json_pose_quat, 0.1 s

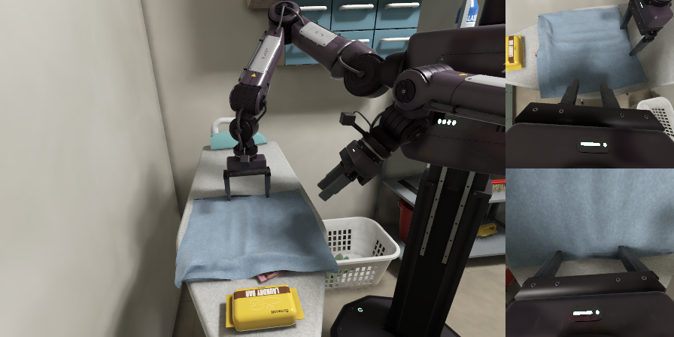R 278 -475 893, 0 0 -100, 71 -70 0, 106. L 287 -228 990, 33 -58 -74, -87 -50 0, 40. Camera 783 -12 1269, -69 -60 -39, -64 77 -4
{"right": {"position": [0.278, -0.475, 0.893], "rotation": [0.001, -0.923, -0.385, 0.000], "gripper": 0.106}, "left": {"position": [0.287, -0.228, 0.990], "rotation": [0.179, 0.808, -0.468, 0.311], "gripper": 0.040}}

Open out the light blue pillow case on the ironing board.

{"right": {"position": [0.268, -0.485, 0.892], "rotation": [0.001, -0.923, -0.385, 0.002]}, "left": {"position": [0.287, -0.229, 0.990]}}
